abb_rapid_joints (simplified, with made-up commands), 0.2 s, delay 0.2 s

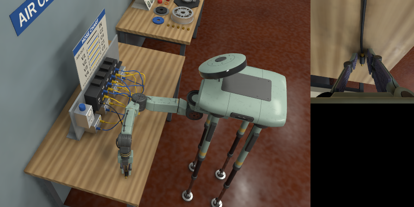R joints -7 93 -75 94 95 -92 -5, 523 476 25, -7 20 -98, -95 -30 0, 27. Torso joints 579. Base. Camera 216 1169 1528, 15 -63 -76, -96 -28 4
MoveAbsJ [-7.3,92.6,-75.3,94.1,95.0,-92.4,-5.3], v10, fine, tool0;
g_MoveTo 26.9;
Set_torso [579.5];
Set_base [0.0,0.0,0.0];

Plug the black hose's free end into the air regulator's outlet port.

MoveAbsJ [-7.3,92.2,-75.4,94.3,94.6,-92.3,-5.3], v10, fine, tool0;
